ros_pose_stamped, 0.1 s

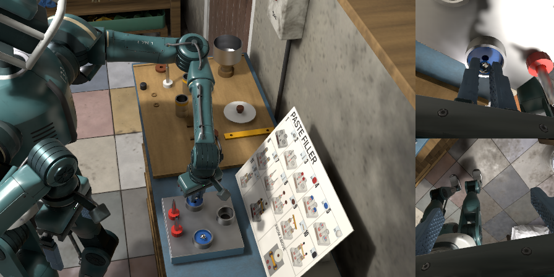R 310 -279 389, 0 0 -100, 0 -100 0, 110. L 424 125 80, -16 15 -98, -67 -75 -1, 14. Base. Camera 695 -754 1227, -19 68 -71, 95 30 3
right_pose: {position: {x: 0.3098, y: -0.2795, z: 0.3889}, orientation: {x: -1.000, y: 0.000, z: 0.000, w: 0.000}}
right_gripper: {position: 0.1100}
left_pose: {position: {x: 0.4240, y: 0.1248, z: 0.0801}, orientation: {x: -0.929, y: 0.354, z: 0.102, w: 0.043}}
left_gripper: {position: 0.0142}
base: {forward: 0.0000, left: 0.0000, turn_left: 0.000}

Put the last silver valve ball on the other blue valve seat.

left_pose: {position: {x: 0.4240, y: 0.1248, z: 0.0741}, orientation: {x: -0.929, y: 0.354, z: 0.102, w: 0.043}}
left_gripper: {position: 0.0002}
